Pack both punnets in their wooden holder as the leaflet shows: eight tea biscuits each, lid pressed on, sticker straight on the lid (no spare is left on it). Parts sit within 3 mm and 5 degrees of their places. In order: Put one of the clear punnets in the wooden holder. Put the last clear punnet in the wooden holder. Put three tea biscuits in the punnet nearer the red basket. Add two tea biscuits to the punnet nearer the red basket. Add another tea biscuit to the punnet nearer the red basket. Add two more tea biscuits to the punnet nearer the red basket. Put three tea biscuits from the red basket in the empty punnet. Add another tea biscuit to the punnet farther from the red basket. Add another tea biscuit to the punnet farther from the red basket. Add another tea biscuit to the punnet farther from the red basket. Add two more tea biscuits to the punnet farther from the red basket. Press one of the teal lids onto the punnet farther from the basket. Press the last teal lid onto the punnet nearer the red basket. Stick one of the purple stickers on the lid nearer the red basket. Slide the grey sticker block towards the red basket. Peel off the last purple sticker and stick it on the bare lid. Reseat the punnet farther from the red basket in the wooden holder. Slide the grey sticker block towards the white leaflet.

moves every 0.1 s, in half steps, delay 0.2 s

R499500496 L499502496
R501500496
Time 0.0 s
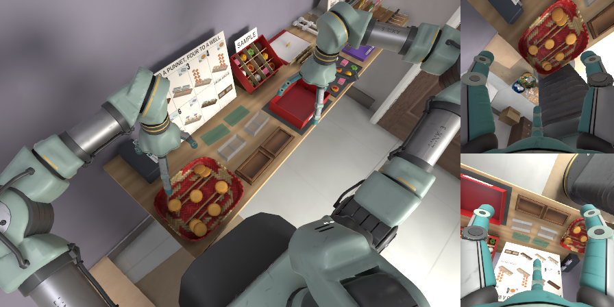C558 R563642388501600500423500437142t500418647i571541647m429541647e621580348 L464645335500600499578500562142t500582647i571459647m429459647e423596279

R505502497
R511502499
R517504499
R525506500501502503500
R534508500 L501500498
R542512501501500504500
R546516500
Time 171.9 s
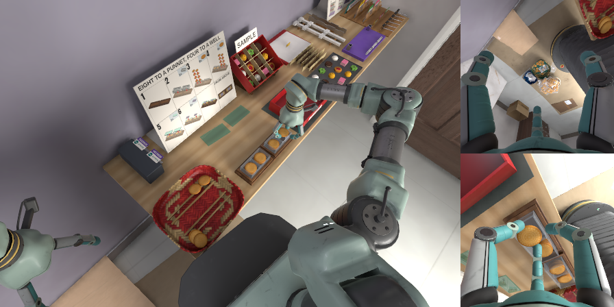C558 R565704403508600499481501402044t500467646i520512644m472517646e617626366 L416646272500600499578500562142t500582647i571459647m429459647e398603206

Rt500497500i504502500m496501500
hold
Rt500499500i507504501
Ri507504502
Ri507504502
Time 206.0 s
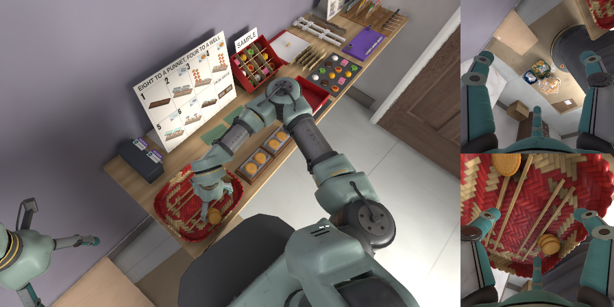C558 R491706334498600508576507435125t500429647i561535646m439535646e542628374 L416646272500600499578500562142t500582647i571459647m429459647e399604206

R514502450504500514500i489494500m511494500
R513504454505500512500t500504500i489493500m511494500
R512508464503500509500t500503500i489493500m511493500
R509510473502500507500t500505500i489494500m511494500
R505512485t500508500i489494500m511494500
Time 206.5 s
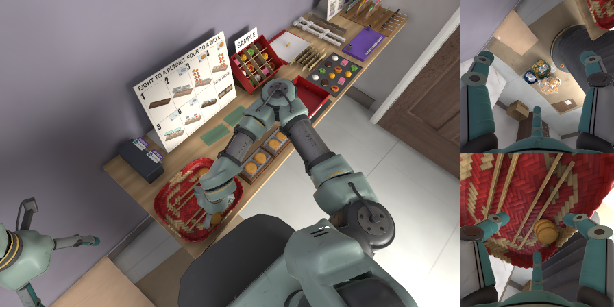C558 R492706326490599511575515436093t500442647i545526646m454527646e539629374 L416646272500600499578500562142t500582647i571459647m429459647e399604206

R502512492t500509500i491495500m509495500
R503510497t500509500i496498500m504497500
Rt500512500i497498500m503498500
Rt500501500i499499500m501499500
Rt500503499i493496499m507496499
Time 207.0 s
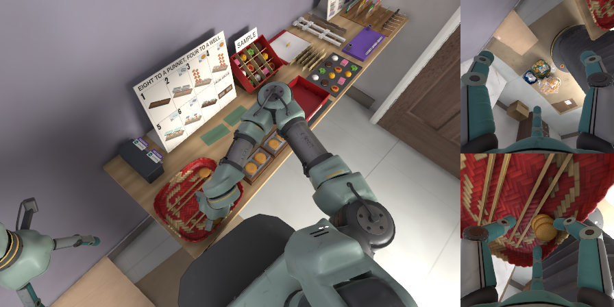C558 R492708323488599511575517436065t500456647i533519646m466519646e537632373 L416646272500600499578500562142t500582647i571459647m429459647e399604206

Rt500504500i499500500m501499500
Rt500504500i498499500m502499500
Rt500504500i498499500m502499500
R503504499i499499500m501500500
R503506499t500499500i503501500m498502500
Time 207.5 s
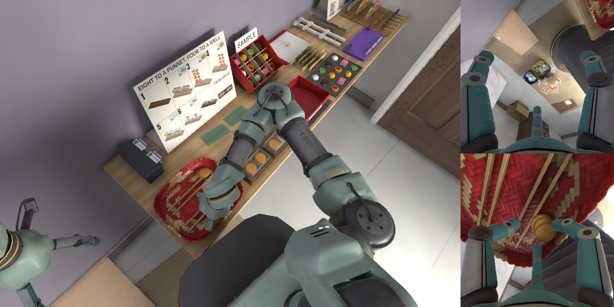C558 R493708323488599511575517436056t500461646i530517646m470517646e537632373 L416646272500600499578500562142t500582647i571459647m429459647e399604206

R503510497i506503500m495503500
R505514497m495503500
R505516497
R503516497
R503516499
R503516499
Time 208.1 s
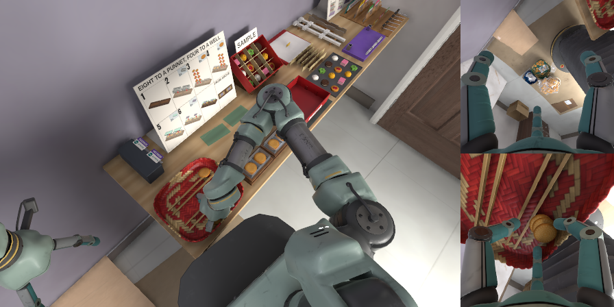C558 R493710323488599511575517436064t500460646i534520646m466520646e537633373 L416646272500600499578500562142t500582647i571459647m429459647e399604206

R503514499
R503512499
hold
hold
hold
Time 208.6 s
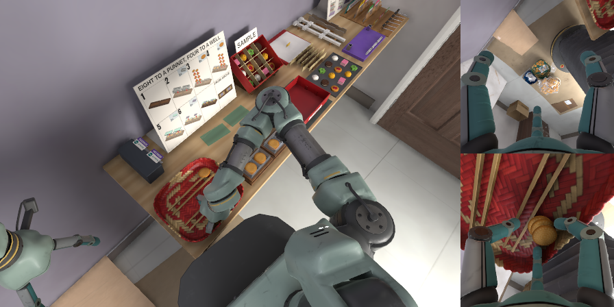C558 R493712323488599511575517436064t500460646i535520646m465520646e536635372 L416646272500600499578500562142t500582647i571459647m429459647e399604206

hold
Rt500508500i493496500m507496500
Rt500502500i498499500m502499500
Rt500505499i494497499m506496499
Rt500505500i496498500m504498500
Rt500504500
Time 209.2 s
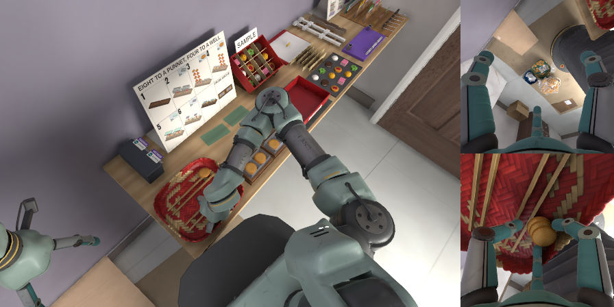C558 R493713323488599511575517436056t500464646i531518646m469518646e536635372 L416646272500600499578500562142t500582647i571459647m429459647e399604206

Rt500504501i501501501m499501501
Rt500501500i498499500m502499500
Rt500503499i494497498m506496498
Rt500503498i493496498m507496498
Rt500505499i492496498m508496498
hold
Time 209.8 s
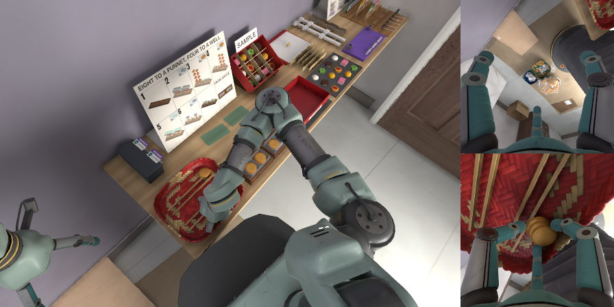C558 R493713322488599511575517436049t500470646i529516646m471516646e536635372 L416646272500600499578500562142t500582647i571459647m429459647e399604206

Rt500502500
hold
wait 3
R502502501
R501502503
R498500506
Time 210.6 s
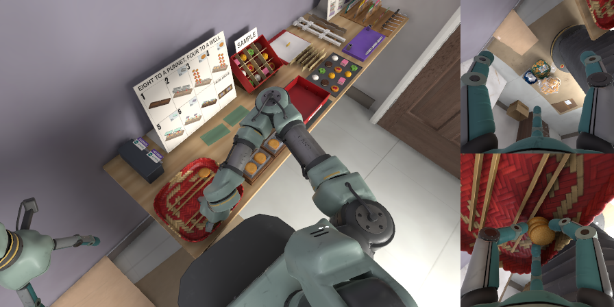C558 R493713323488599511575517436043t500474645i529514646m472514646e536635372 L416646272500600499578500562142t500582647i571459647m429459647e399604206

R498500508
R498500508
hold
hold
hold
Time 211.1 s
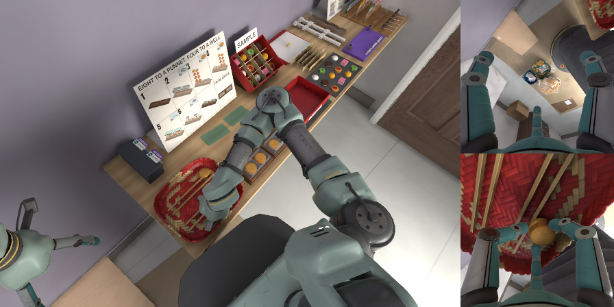C558 R492712324488599511575517436043t500474645i529514646m472514646e537635373 L416646272500600499578500562142t500582647i571459647m429459647e399604206

hold
Rt500499500i493499499m506499499
Rt500495501i497501500m503501500
Rt500491501i501504500m498504500
Rt500491501i503504500m497504500
R502502501i503504500m497504500
hold
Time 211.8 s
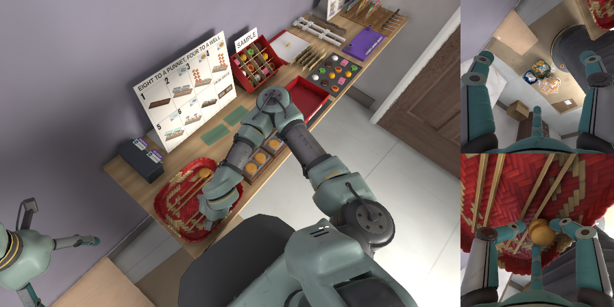C558 R492712324488599511575517436052t500466646i530517646m470516646e537635373 L416646272500600499578500562142t500582647i571459647m429459647e399604206

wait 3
R503504499
R503506499501500503500
R503508499503500503500
hold
R500506500
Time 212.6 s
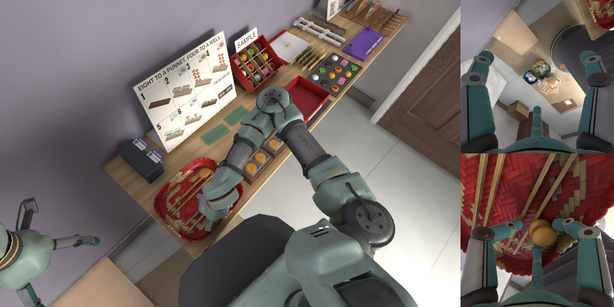C558 R492713324487598512575518436057t500464646i532518646m468518646e537635373 L416646272500600499578500562142t500582647i571459647m429459647e399604206

hold
hold
hold
Rt500504500i497498500m503498500
Ri496498500m504498500
Rt500504500i496498500m504498500
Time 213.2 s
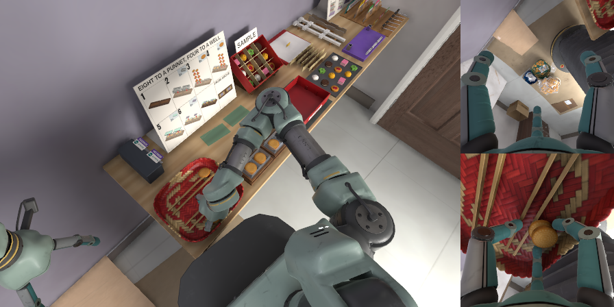C558 R492713324486598513575519436057t500464646i532518646m468518646e537636372 L416646272500600499578500562142t500582647i571459647m429459647e399604206

Rt500504500i496498500m504498500
Rt500501499i497498499m503498499
Rt500503499i493496498m507497498
Rt500503499m507497498
Rt500504499i492497498m508497498
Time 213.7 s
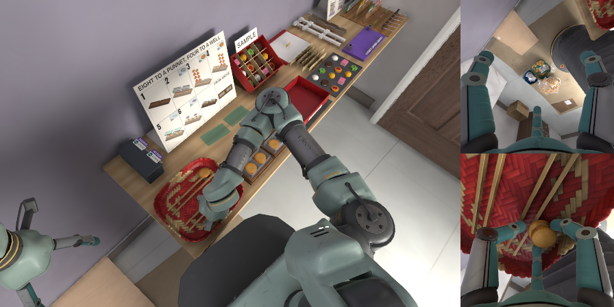C558 R492713324486598513575519436049t500470646i529516647m471516646e537636372 L416646272500600499578500562142t500582647i571459647m429459647e399604206

hold
hold
hold
hold
hold
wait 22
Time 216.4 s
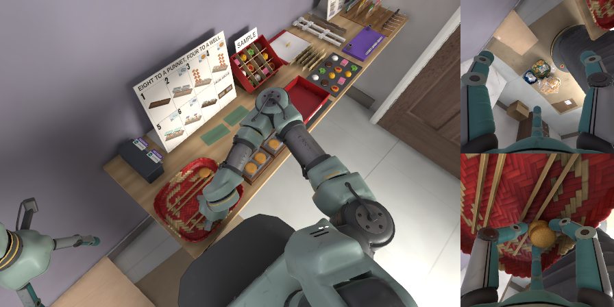C558 R492713324486598513575519436044t500474645i529514646m472514646e537636372 L416646272500600499578500562142t500582647i571459647m429459647e399604206

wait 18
R502498501
R502496501
R502492501
R502492501
R502492501
R502492501
R502492501
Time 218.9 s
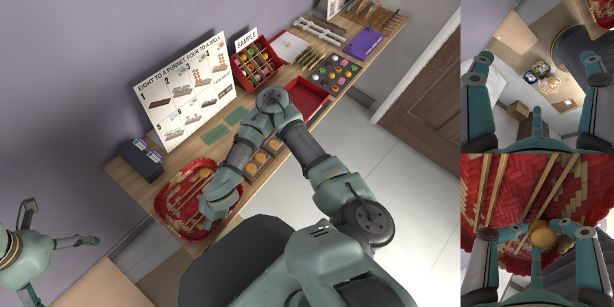C558 R491712324486598513575519436044t500474645i529514646m472514646e537635373 L416646272500600499578500562142t500582647i571459647m429459647e399604206

R502494501
R502496501
hold
hold
R503500499
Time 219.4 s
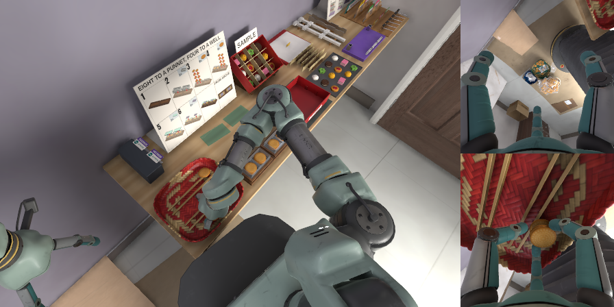C558 R491711325486598513575519436044t500474645i529514646m472514646e537634373 L416646272500600499578500562142t500582647i571459647m429459647e399604206

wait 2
R503498499
R502496501498500499500
R501490503497500497500
R499484502494500492500
R501480504493500489500
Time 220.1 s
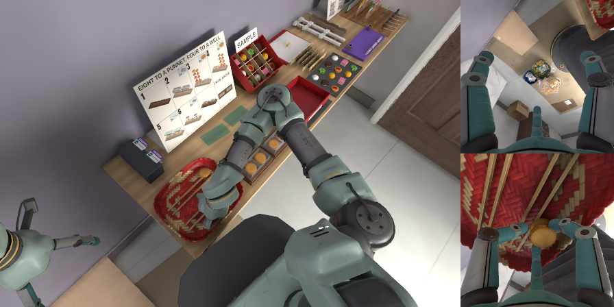C558 R491710324487598512575518436044t500474645i529514646m472514646e537633373 L416646272500600499578500562142t500582647i571459647m429459647e399604206

R500478506491500489500
R501476511491502489500
R502476513490500486500
R501476515490500486500
R502478513491500489500
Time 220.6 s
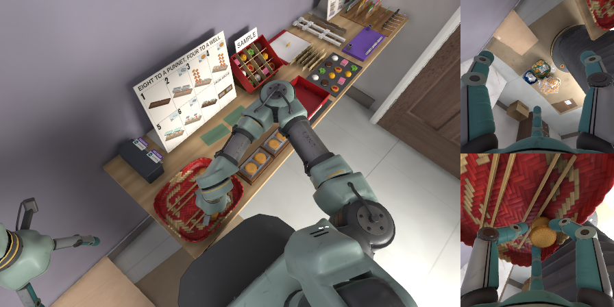C558 R491705326495600507576508435044t500474645i529514646m472514646e539629373 L416646272500600499578500562142t500582647i571459647m429459647e399604206

R501484511492500491500
R502490507
R503494503497500497500
hold
R502500501
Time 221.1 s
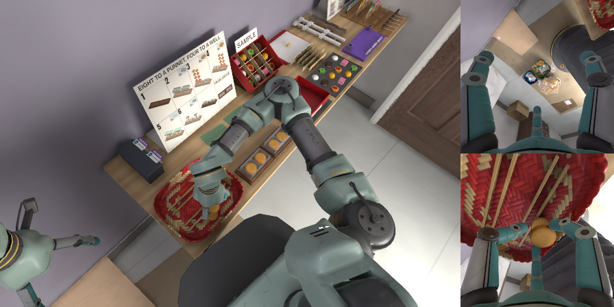C558 R491702328501600502576501435044t500474645i529514646m472514646e540627374 L416646272500600499578500562142t500582647i571459647m429459647e399604206

hold
hold
hold
R507502504
R510502507
R519502519
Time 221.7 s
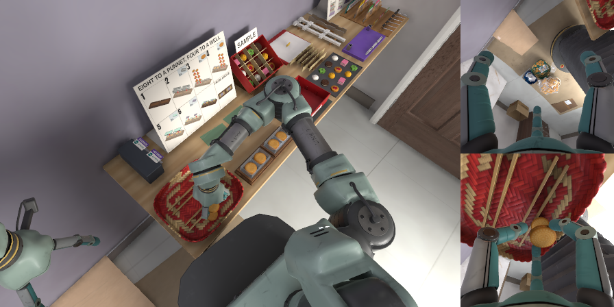C558 R491701328501600501576500435044t500474645i529514646m472514646e540627374 L416646272500600499578500562142t500582647i571459647m429459647e399604206

R527502528e536486512
R538502539
R545500550
R553504557
R558502563
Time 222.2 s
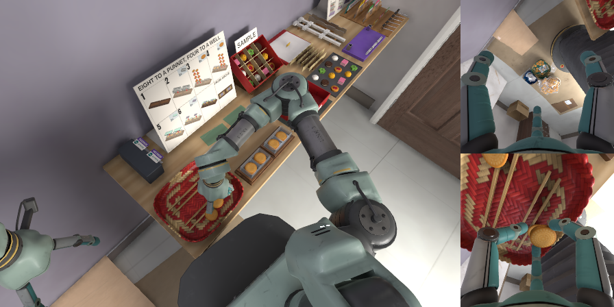C558 R496701334501600501576500435044t500474645i529514646m472514646e548625376 L416646272500600499578500562142t500582647i571459647m429459647e398603206

R559502565
R560502568
R562502568
R560502570
R560502570
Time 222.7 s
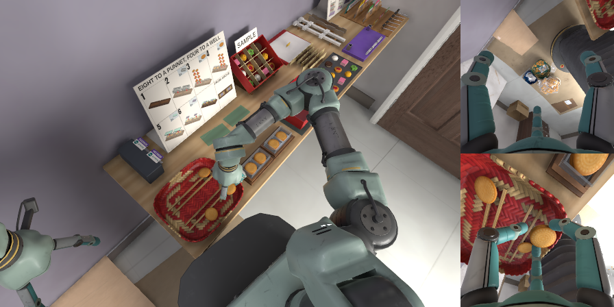C558 R507702347501600501576500435044t500474645i529514646m472514646e566624379 L416646272500600499578500562142t500582647i571459647m429459647e398603206

R560502568
R560500568
R563500566
R563500566
R563502566
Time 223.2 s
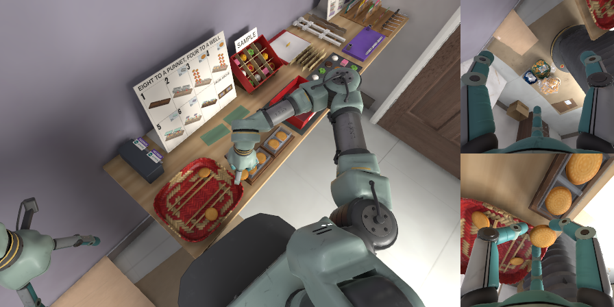C558 R518702359501600501576500435044t500474645i529514646m472514646e580623378 L416646272500600499578500562142t500582647i571459647m429459647e398603206

R563502566
R562502568
R561502566
R561502566
R559502565
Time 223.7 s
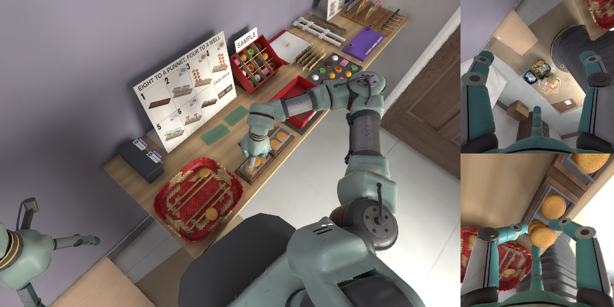C558 R530702373501600501576500435044t500474645i529514646m472514646e595622375 L416646272500600499578500562142t500582647i571459647m429459647e398603206

R558502567
R560502568
R560500568
R560500568
R560500568
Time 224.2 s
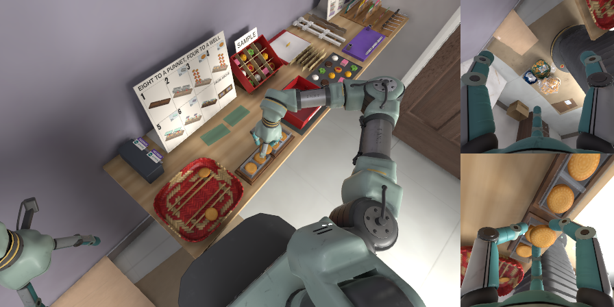C558 R541702386501600501576500435044t500474645i529514646m472514646e606623372 L416646272500600499578500562142t500582647i571459647m429459647e398603206

R560502568
R557502564e516494490
R553502557
R547502551
R537500541
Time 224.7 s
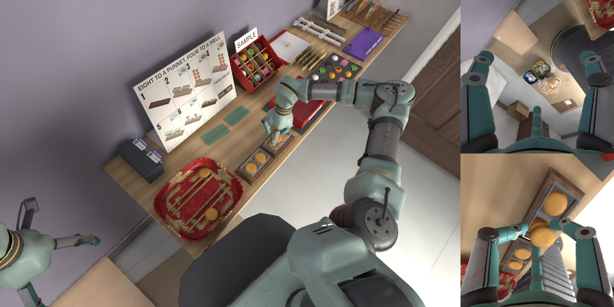C558 R553702400501600501576500435044t500474645i529514646m472514646e612623369 L416646272500600499578500562142t500582647i571459647m429459647e399603206

R530502531
R522510522
R514516515
R508518507
R503516503
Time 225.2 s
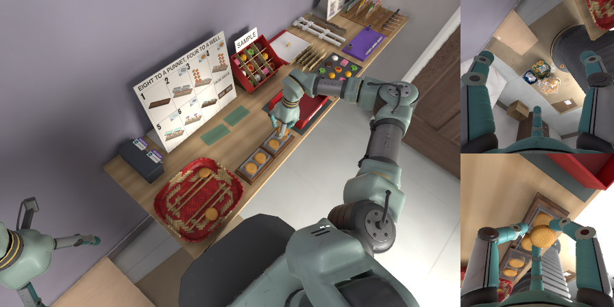C558 R559702407501600501576500435044t500474645i529514646m472514646e614623368 L416646272500600499578500562142t500582647i571459647m429459647e399604206

R502512501
hold
hold
hold
hold
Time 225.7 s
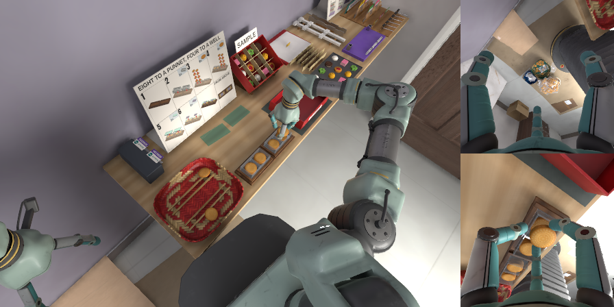C558 R560705408501600501576500435044t500474645i529514646m472514646e613624368 L416646272500600499578500562142t500582647i571459647m429459647e399604206

hold
hold
R499500496
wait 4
R502502501
R503502503
hold
hold
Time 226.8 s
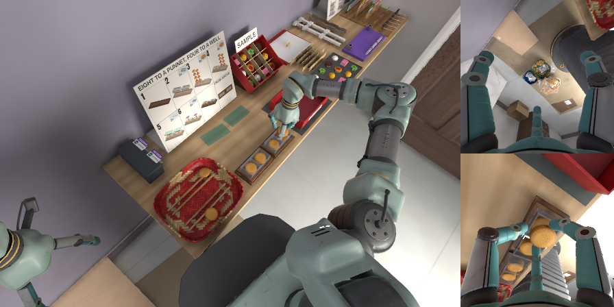C558 R560705408501600501576500435044t500474645i529514646m472514646e613624368 L416646272500600499578500562142t500582647i571459647m429459647e399604206

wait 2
Rt500499501i494499499m506499499
Rt500495501i498501499m502501499
Rt500491501i502504500m498504500
Rt500491501i503504500m497504500
Ri503504501m497504501
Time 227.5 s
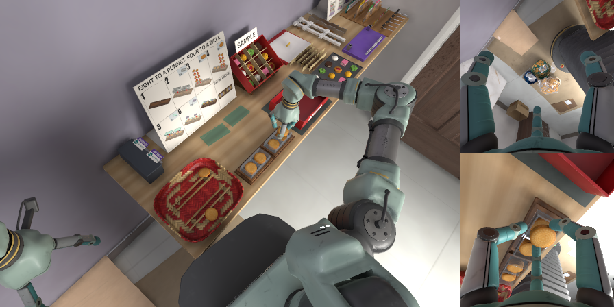C558 R560705408501600501576500435047t500471645i529515646m471515646e613624368 L416646272500600499578500562142t500582647i571459647m429459647e399604206

hold
Ri501501500m499501500
hold
hold
R501498498
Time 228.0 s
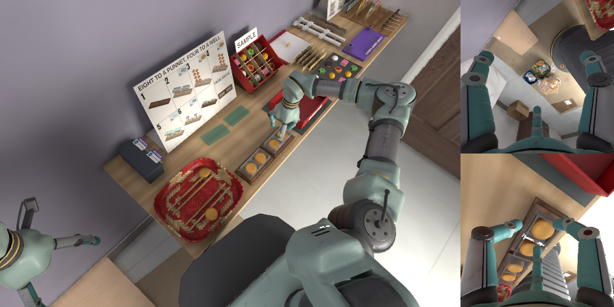C558 R560705408501600501576500435058t500464646i532519647m468519646e613624368 L416646272500600499578500562142t500582647i571459647m429459647e399604206

R499494496503500499500
R494492492505500497500
R490492486509500499500
R481494481511500497500
R476496476511500497500
R474496475511500497500
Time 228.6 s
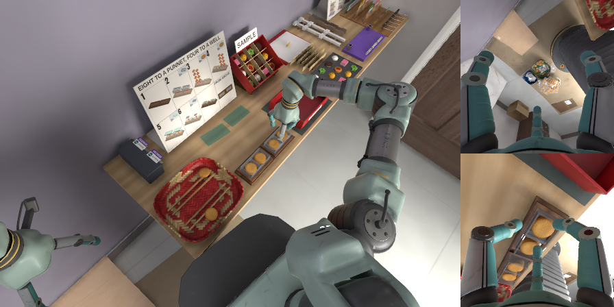C558 R559704408502600503576501435058t500464646i532519646m468519646e613624368 L416646272500600499578500562142t500582647i571459647m429459647e399604206

R478498478511500497500
R482502484
R489506488
R494510492
R497512495
